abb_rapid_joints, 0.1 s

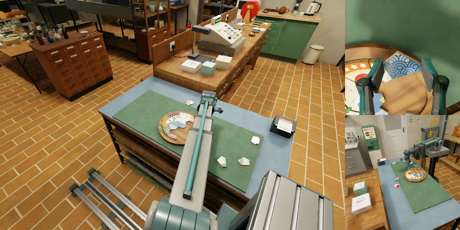R joints 70 90 70 70 0 -90 61, 250 -567 868, -1 -1 -100, -75 66 0, 60. Torso joints 605. Base. Camera 4 103 1601, 43 -60 -68, -81 -59 0
MoveAbsJ [70.5,90.1,70.1,70.4,-0.4,-89.9,60.6], vmax, fine, tool0;
g_MoveTo 60.2;
Set_torso [605.0];
Set_base [0.0,0.0,0.0];

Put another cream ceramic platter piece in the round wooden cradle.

MoveAbsJ [63.6,90.1,57.9,58.1,0.1,-90.0,50.5], vmax, fine, tool0;
g_MoveTo 54.4;
Set_base [0.2,0.1,0.0];
